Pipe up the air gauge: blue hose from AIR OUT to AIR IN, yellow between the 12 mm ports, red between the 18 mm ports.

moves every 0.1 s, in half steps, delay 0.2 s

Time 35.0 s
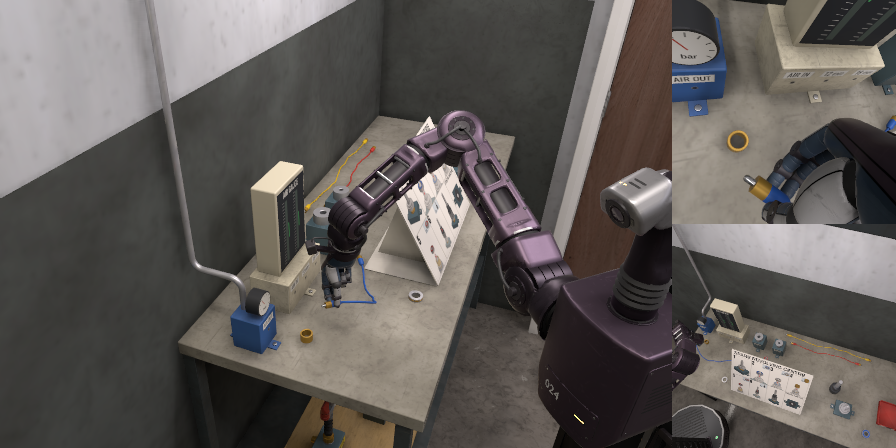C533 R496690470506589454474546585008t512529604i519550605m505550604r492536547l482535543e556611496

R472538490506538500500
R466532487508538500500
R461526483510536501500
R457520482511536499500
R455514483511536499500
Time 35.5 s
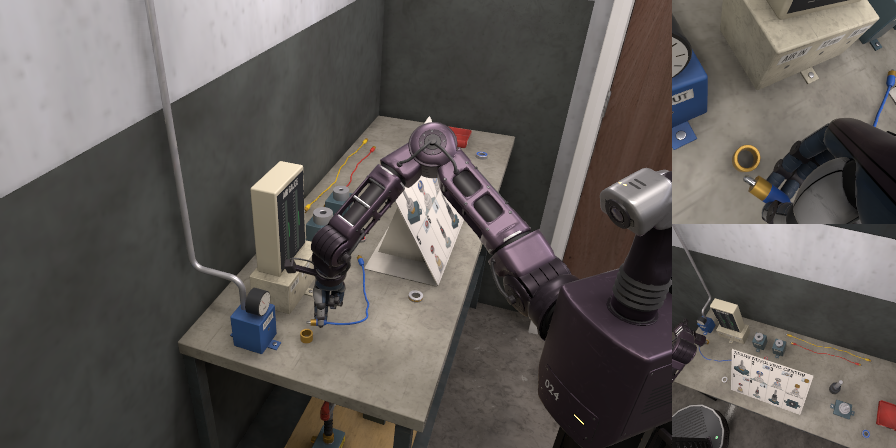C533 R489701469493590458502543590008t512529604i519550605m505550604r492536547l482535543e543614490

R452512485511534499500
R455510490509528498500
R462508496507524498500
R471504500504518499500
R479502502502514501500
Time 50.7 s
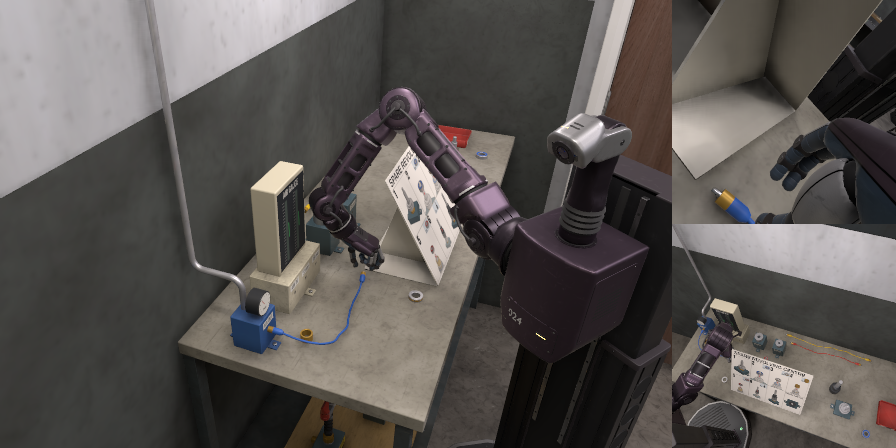C533 R515704521498600508599503487026t512520605i520558605m505559605r492534555l482533550e533610529

R498546514500496500500
R498552514
R500544508
R501534502
R502524499
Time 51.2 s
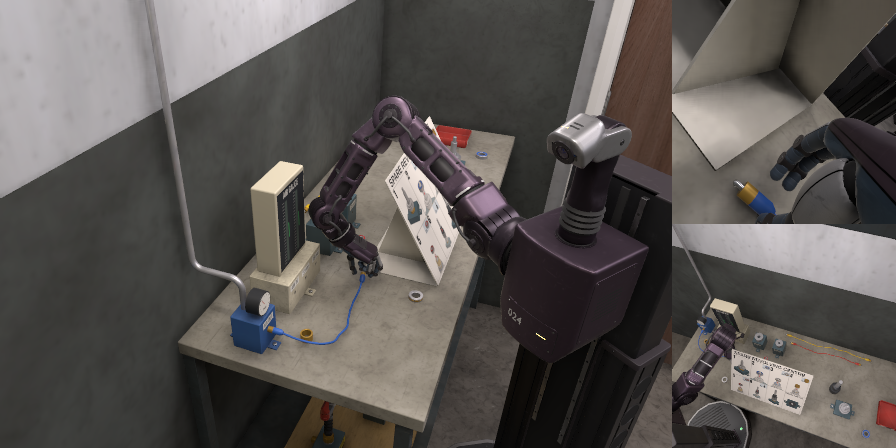C533 R515711523498600507599503489026t512520605i520558605m505559605r492534555l482533550e530615531

R501512498
hold
Rm500501502
R499502498500500500500i500501501
hold
Rt500506500i500496500m500497501
Ri500494500m500496501
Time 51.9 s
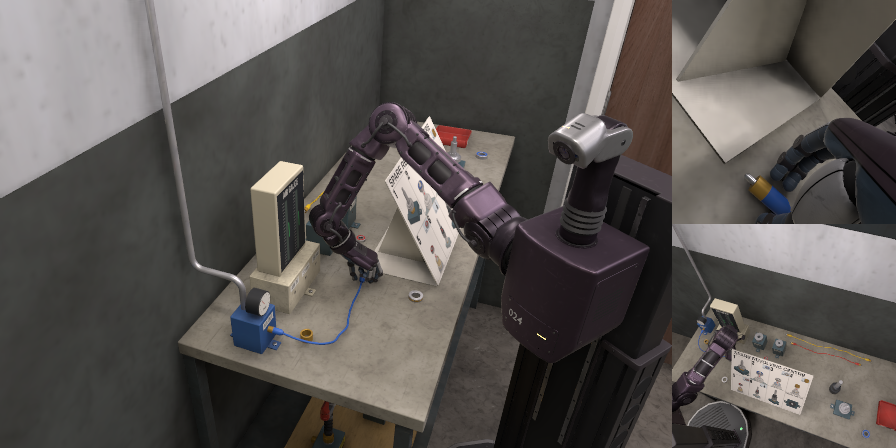C533 R515716524498600507599503489026t512520605i520559605m505558605r492534555l482533550e528619532

Rt500506500i500494500
R498504499t500505500i500494500m500496501
Rt500505500i500494500m500496501
Rt500505500i500494500m500496501
Rt500500499i500499499m500495500
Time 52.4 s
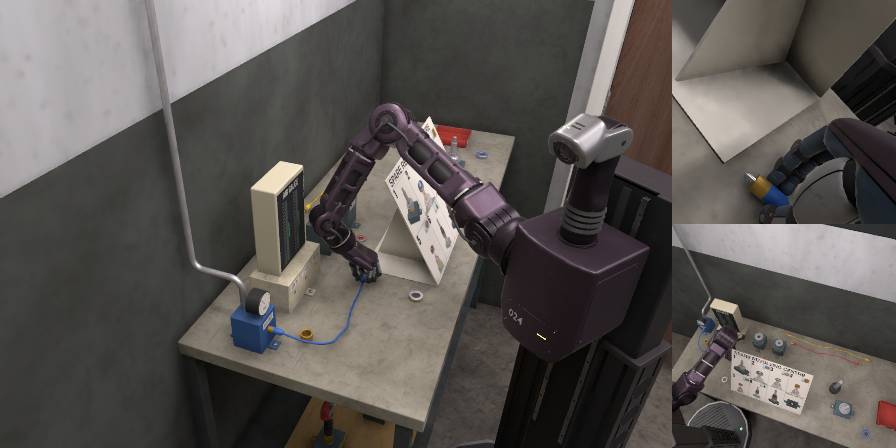C533 R515716524498600507599503489013t512527605i520552606m505553605r492534555l482533550e528619532

Rt501504499i500497499m500499500
Rt501511497i499494498m500497499r500500499l500500499
Rt502519494i498491497m499496498r500500497l500500498
Rt502521492i498489496m499493497
Rl501500498
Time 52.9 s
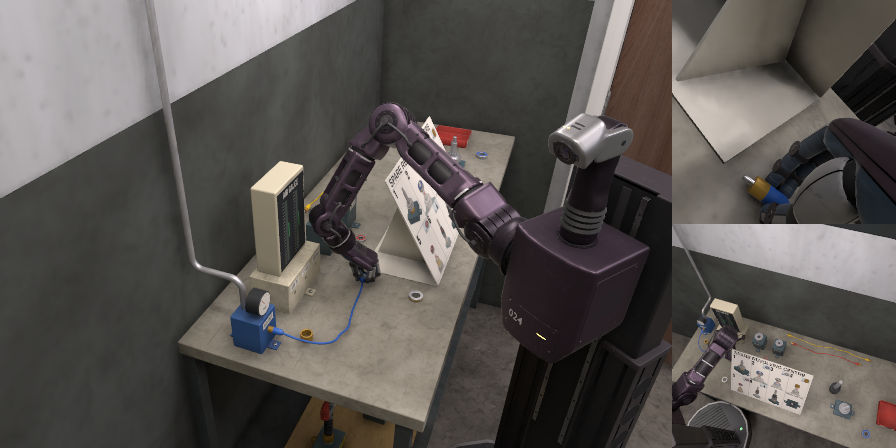C533 R515716524498600507599503489010t512528605i520550606m506551605r492534555l482533549e528619532

Rt503519493r500500498l501500498
Rr500500498
Rr500500498l500500498
hold
Rr500500498l500500498
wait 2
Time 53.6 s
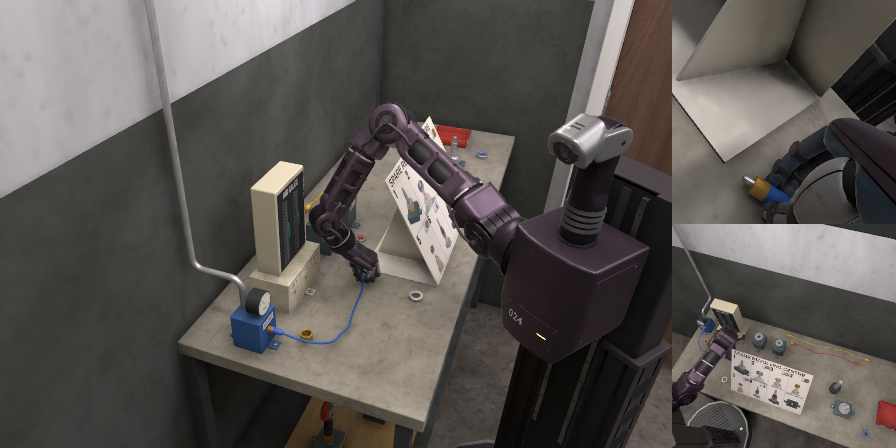C533 R515716524498600507599503489008t512529605i521550606m505551605r492534550l482533545e528619532

R497486489499490502500t504524490i497487495m500490496r499501498l500501499
R496468478499478504500t504525488i497486494m500489495
R495452465501468504500
R495446457500464506500t504525489r500501499l500501499e505454468
R491450450498462506500
R488458447498462506500
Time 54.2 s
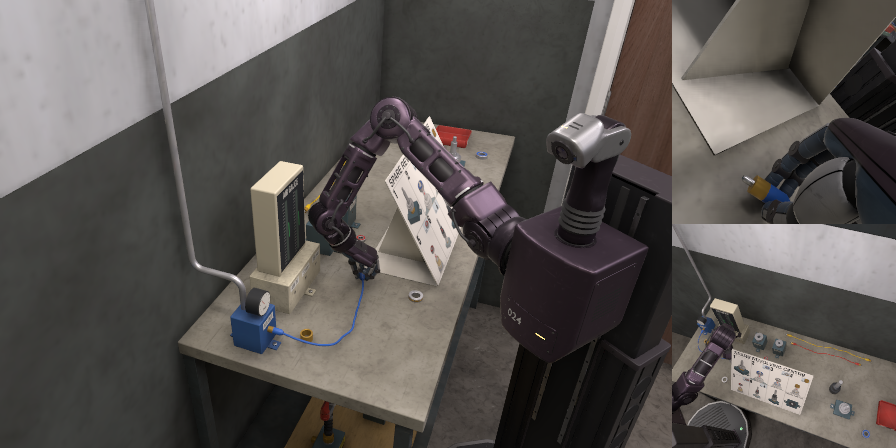C533 R514712521496600506600504499008t512530604i521549606m506551605r491535548l482534544e529614529

R484466444498462506500
R481472439496462505500
R480482438496462507500
R479492440494462507500
R474502445494462507500
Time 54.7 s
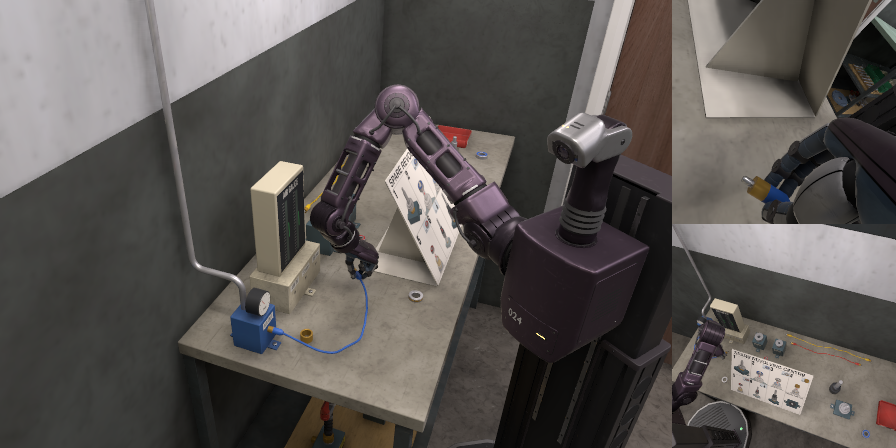C533 R510700506488599502593511536008t512529604i521549605m506551605r492535547l482535543e529606521

R467512454494462507500
R460524471494462507500
R456530486495462505500
R449528498496462501500
R443522503498464499500t506525489r500501500
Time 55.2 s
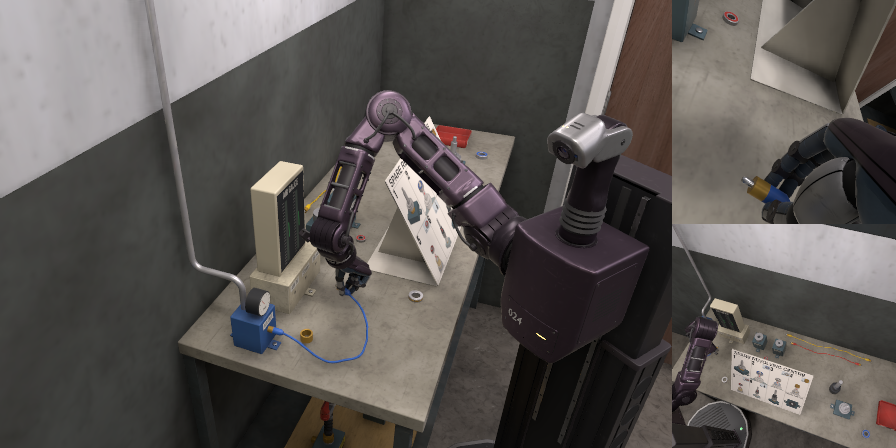C533 R502702493483598492574518565008t512529604i521549605m506551605r492535547l482535543e522607513

R442510509502468499500
R445500512505474497500
R455498515502480499500
R469500516500486500500
R484500512
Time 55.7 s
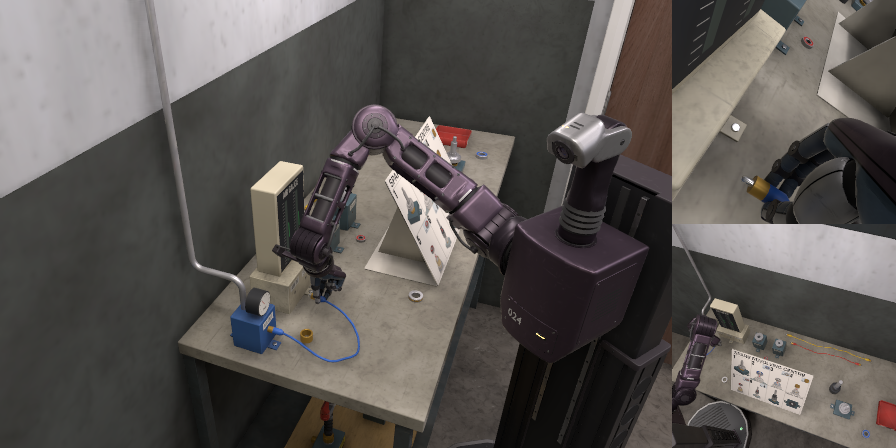C533 R487706494488599488552517584008t512529604i521549605m506551605r492536547l482535543e516613510

hold
hold
hold
hold
hold
R501498496501506498500
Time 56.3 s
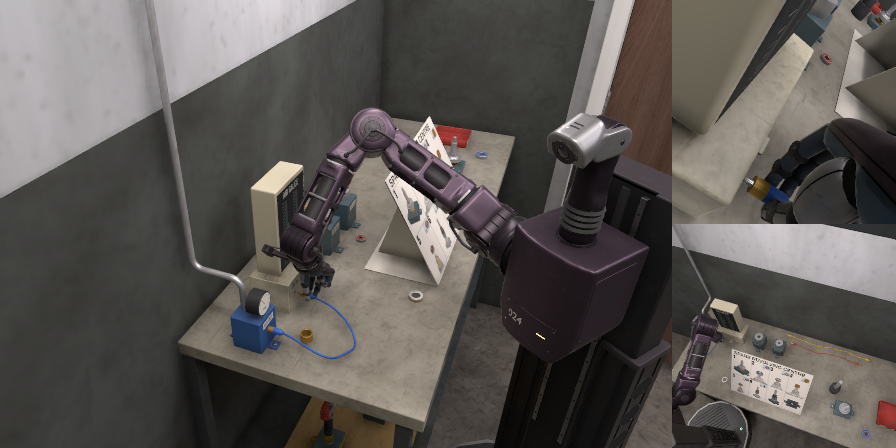C533 R483706497489599487546517587008t512529604i521549605m506551605r492536547l482535543e515614511

R499498496499510498500
R495500496
R494500500500504500500
R493498502
R496498501500500500500
R496498501
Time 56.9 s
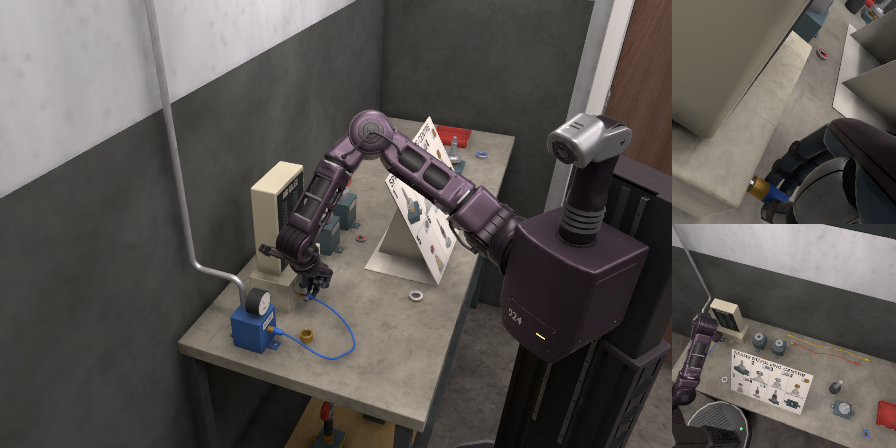C533 R482707496490599487551517585008t512529604i521549605m506551605r492536547l482535543e514615510

R493498502
R491498502
R491500502
R501500498
Rm499488494
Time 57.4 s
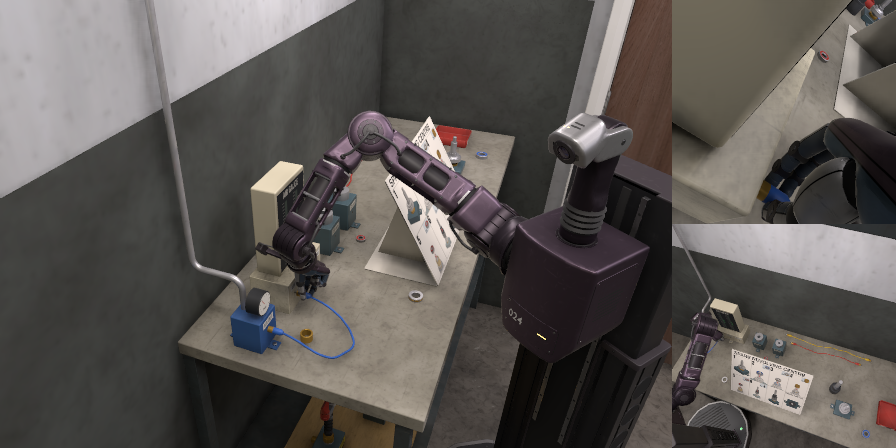C533 R480706497490599487551516584008t512529604i521549605m506551605r492536547l482535543e514616510

hold
hold
hold
hold
Rt506526488i496485494
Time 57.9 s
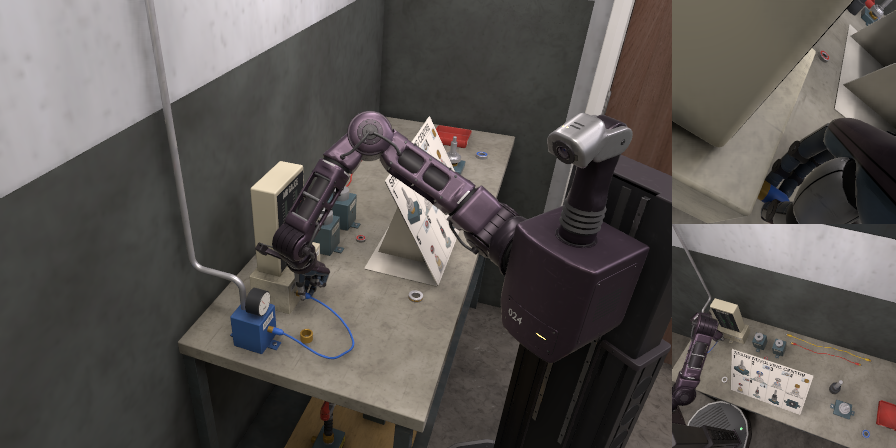C533 R480706497490599487551516584008t512529604i521549605m506551605r492536547l482535543e514616510

R500498500t507533482i496482492m498484491
R501500502t507534482
R501500504500502500500
R497500503500506500500t508534481
R493498504500508500500
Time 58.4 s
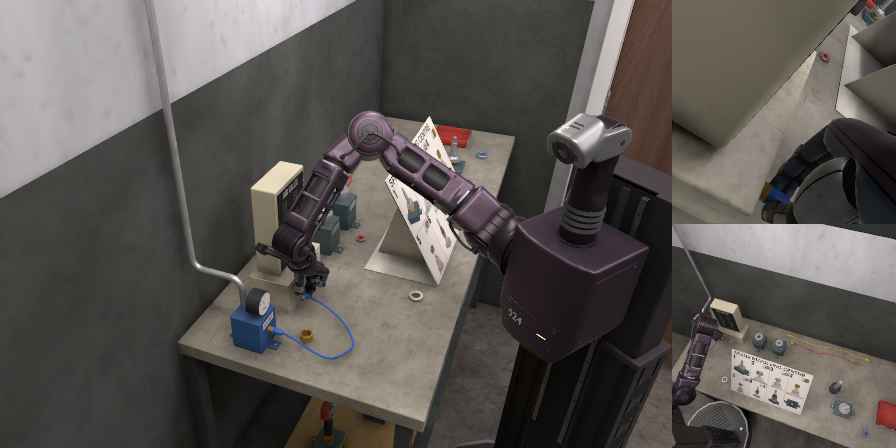C533 R480706497489599487551517585007t511529604i515549605m505550604r492536547l482535543e514616510

R491498504501508498500
R488500505500508500500
R486500505500508500500e494502490
R486500506500508500500e495498486
R484500504500506500500e494496484
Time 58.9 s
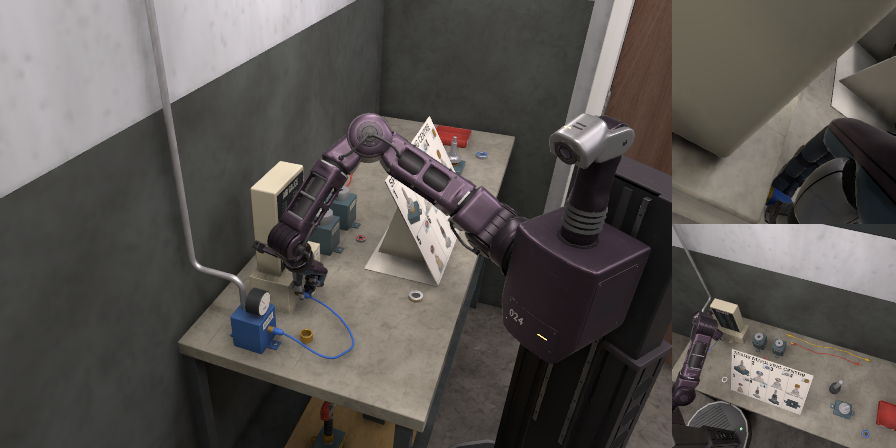C533 R479706498490599487556516581007t509529604i515549605m505550604r492536547l482535543e513617510

R481500503e495498488
R480500505e496502493
R480500505t510533482i502481492m499484492
hold
hold
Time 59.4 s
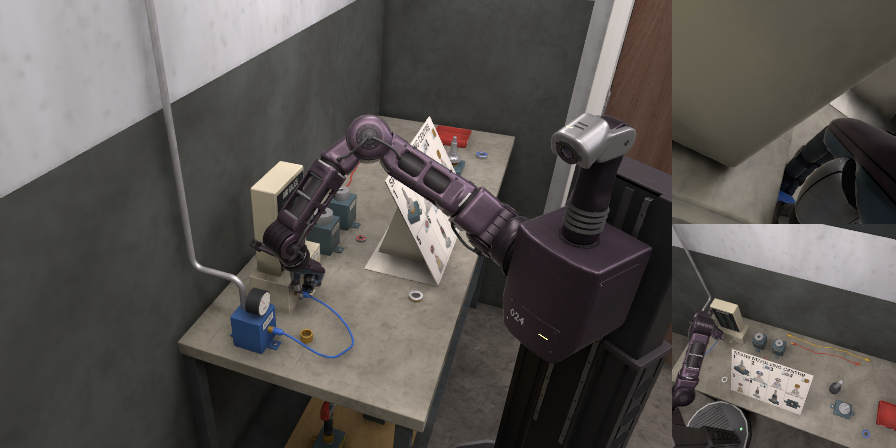C533 R478706498490599487559516579007t507530604i514549605m505551604r492536547l482535543e512616507

hold
R499500498500500500500
Rt514531483i495481491m500482490
hold
hold
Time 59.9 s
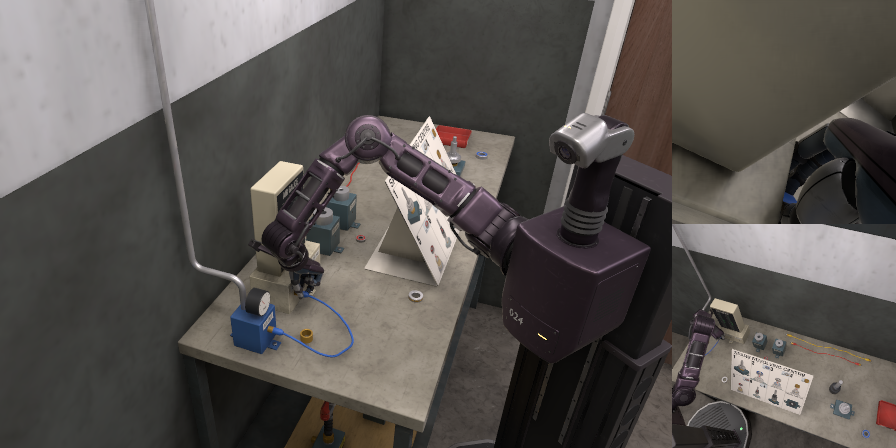C533 R477706499491599487559516579006t505531603i522548605m504552605r492536547l482535543e512616507

Rt515532483i498481491m498483491
R501500498500500500500
hold
Rt516533482i500482492m505483491
hold
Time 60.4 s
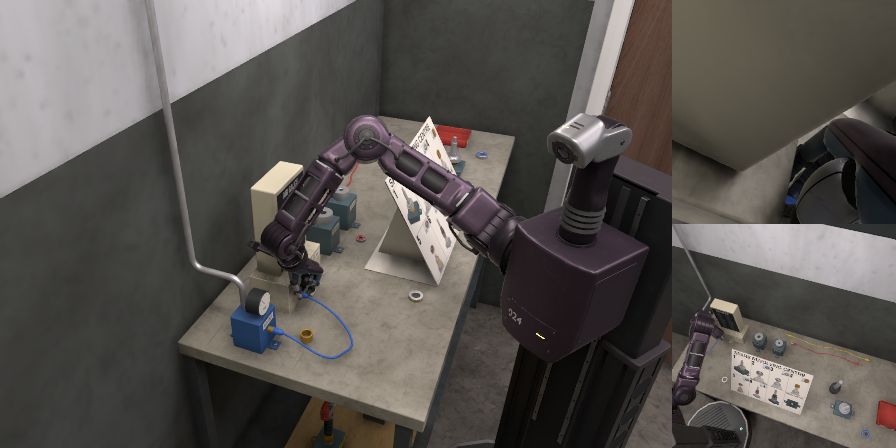C533 R477706499491599487559516579007t504530603i517548605m499551605r492536547l482535543e512616507

R502498499
hold
hold
Rm504482491
Rt512525489i500487494m504486493
Rt503508498i500496499m500496499
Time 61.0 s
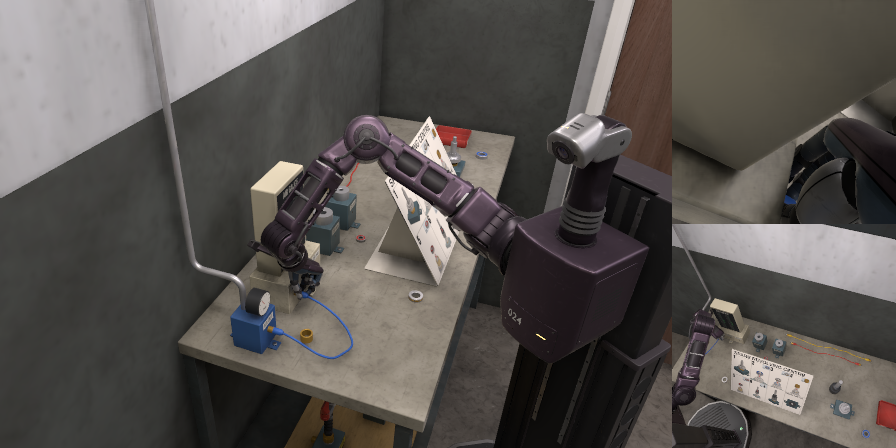C533 R477706499491599487559515579007t505530603i517548605m500551605r492536547l482535543e513616507

Rt499499500i499501500m496501500
Rt499497500i499503500m496503500
Rt501494500i499506500m498505500
Rt505490500i501510500m500511500r500500503l500498502
Rt507492501i502508500m503510500l500498504
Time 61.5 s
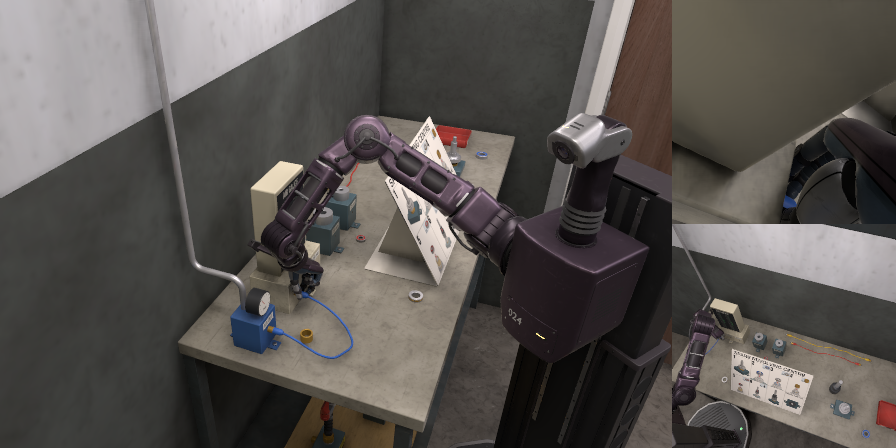C533 R477706499491599487559515579011t504528604i516550606m501553605r492536547l482535543e513616507

Rt506496501i503504500m503503500r500498506
Rm504497500
Rt502501500r500500503l501500501
R502494499i501500500m502498500r500500502l501500501
R509476498499498504500t502501500l500500501
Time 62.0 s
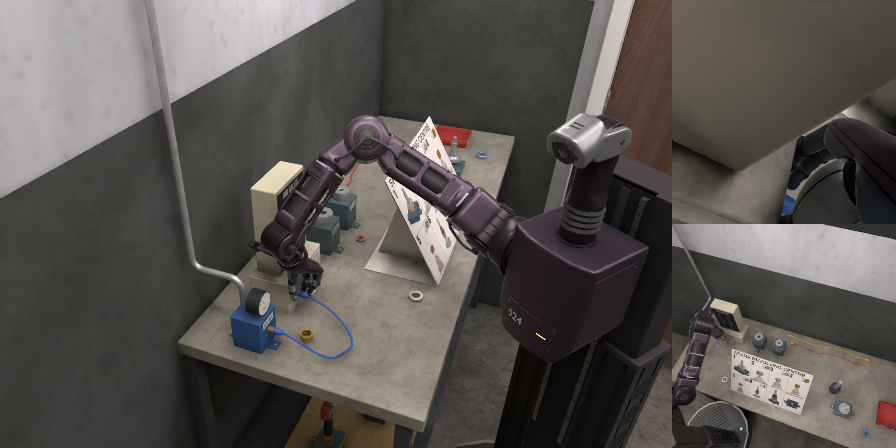C533 R477706499491599487559515579029t511519605i519559606m502562605r492535552l482533546e512616507

R515458498499494504500r500499502l500500501
R522458494498484506500l500500501
R525468490498474506500l500500501
R528468489498472506500l500500501
R528464489499478504500t499500500l500500502
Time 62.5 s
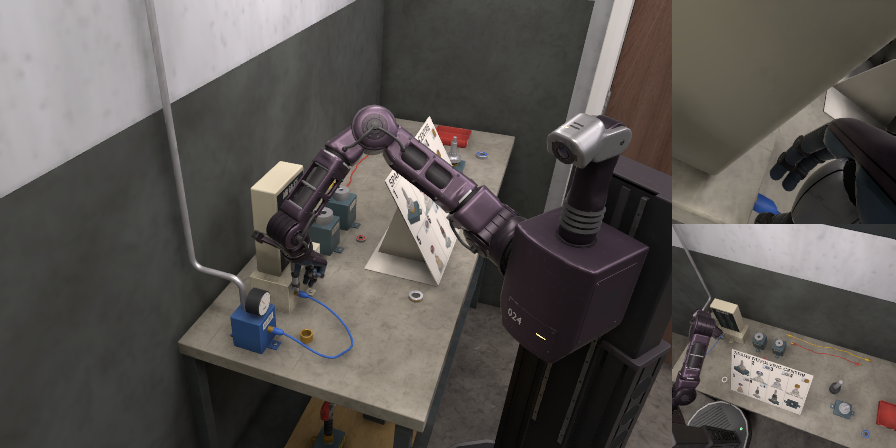C533 R479701498489598486557517581026t513520605i520559606m505559605r492534555l482533548e517611510

R524464490499484502500
R517470490499488502500
R510484494
hold
hold
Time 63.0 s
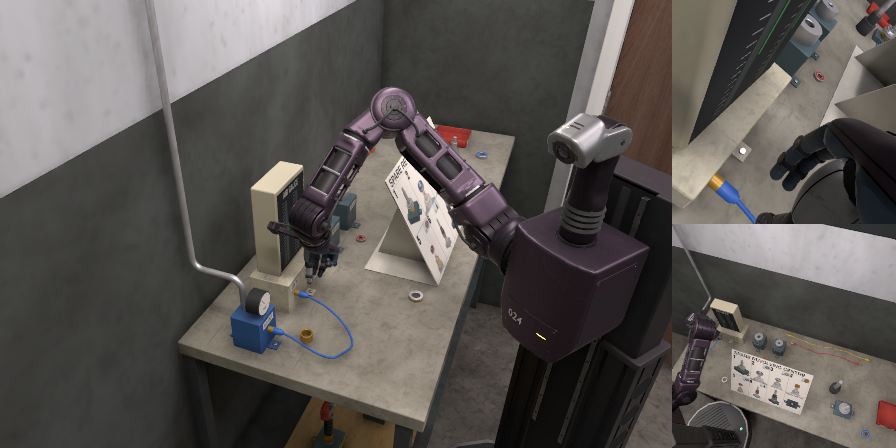C533 R485692496488598483538521590026t512520605i520559606m505559605r492534556l482533550e525604513

hold
R502494499
R502482499e499484502
R501466498e500466500
R501452498e502456501
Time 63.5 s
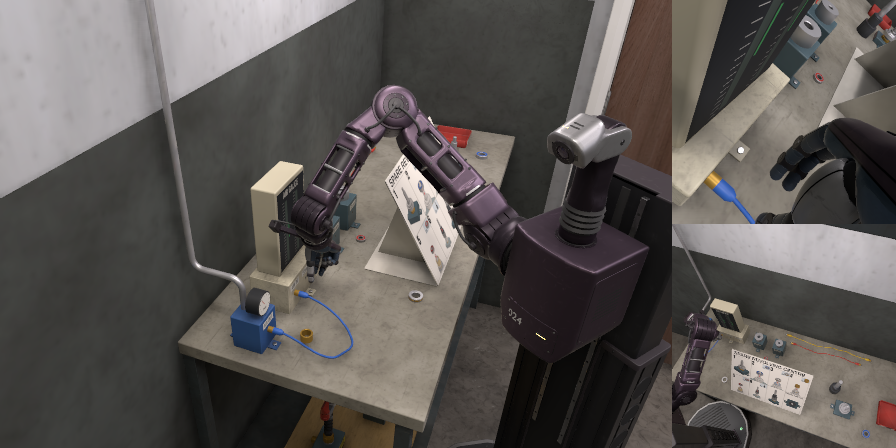C533 R486691496488598482537521591026t512520605i520559606m505559605r492534556l482533550e525604513

R502446499e505456504
R502450499e503456503
R502456499e499458502
R501458498e499458502
R501458498e499460502
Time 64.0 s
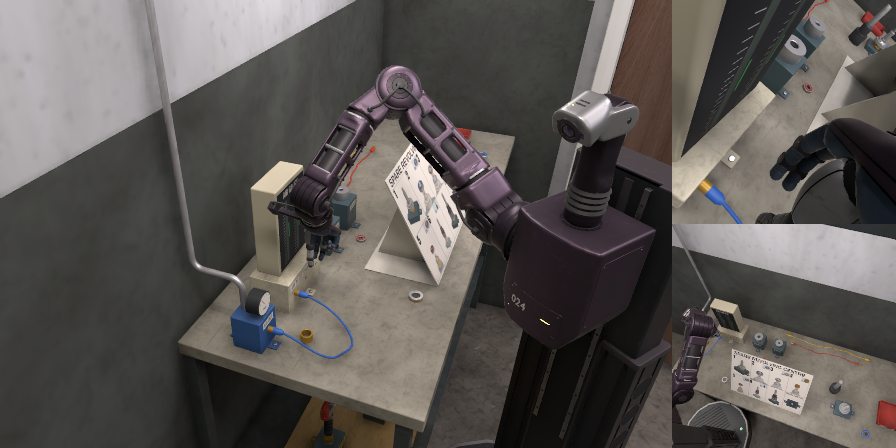C533 R486679496488598482537521590026t512520605i520559606m505559605r492534556l482533550e526593514

R501460498e499460502
R502462499e498460501
R502470499e494464500
R502484499e496478501
Re498494499
